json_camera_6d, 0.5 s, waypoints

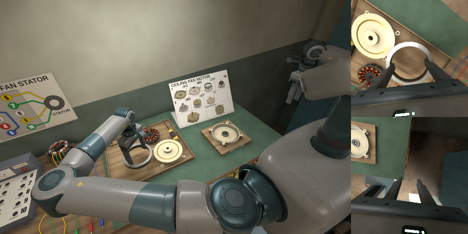R 632 -94 905, 8 77 63, 90 -33 29, 52. L -195 196 869, 8 77 64, -42 60 -68, 104. Base. Camera 775, -8 -77 -63
{"right": {"position": [0.632, -0.094, 0.905], "rotation": [-0.431, -0.546, 0.718, 0.898, -0.332, 0.287], "gripper": 0.052}, "left": {"position": [-0.195, 0.196, 0.869], "rotation": [0.906, 0.214, -0.366, -0.417, 0.603, -0.680], "gripper": 0.104}, "base": [0.000, 0.000, 0.000]}

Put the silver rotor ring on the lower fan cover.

{"right": {"position": [0.632, -0.094, 0.905], "rotation": [-0.431, -0.546, 0.718, 0.899, -0.331, 0.287], "gripper": 0.052}, "left": {"position": [-0.072, 0.158, 0.893], "rotation": [0.904, 0.208, -0.372, -0.419, 0.603, -0.679], "gripper": 0.116}, "base": [0.000, 0.000, 0.000]}
